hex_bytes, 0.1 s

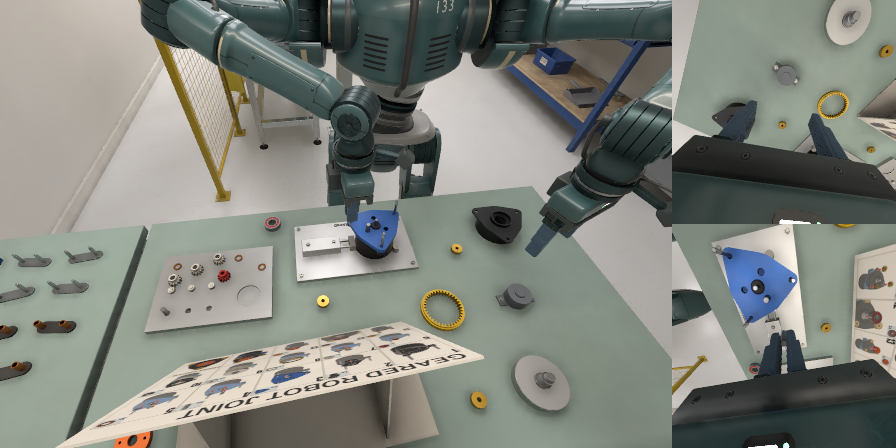R 25 440 406, 0 100 -1, 16 -1 -99, 8. L 365 419 322, 1 100 1, -88 1 -47, 73. Base. Camera 605, -1 76 65, 100 1 0

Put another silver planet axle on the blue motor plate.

91A7C780C800800800FEE800800800800800800560800800800
